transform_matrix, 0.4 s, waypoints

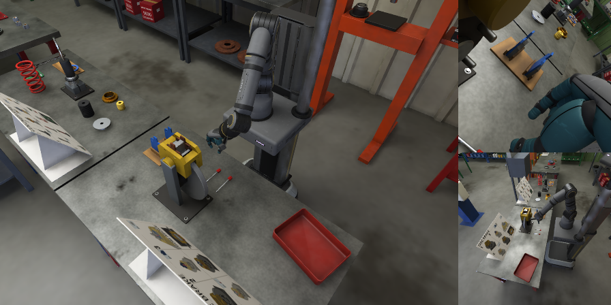R 354 24 160, 1 0 -100, -1 -100 0, 17, tips 13 19 105, 13 60 105, 5 37 62. Base. Camera 904 569 987, -51 -44 -74, -65 76 0
matrix: 1.000 -0.008 0.006 0.354 -0.008 -1.000 0.004 0.024 0.006 -0.004 -1.000 0.160; gripper: 0.017; thumb: 0.013 0.019 0.105; index: 0.013 0.060 0.105; middle: 0.005 0.037 0.062
base: 0.000 0.000 0.000

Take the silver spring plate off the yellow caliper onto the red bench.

matrix: 1.000 -0.011 0.003 0.400 -0.011 -1.000 -0.001 0.016 0.003 0.000 -1.000 0.301; gripper: 0.018; thumb: 0.013 0.018 0.105; middle: 0.005 0.036 0.062
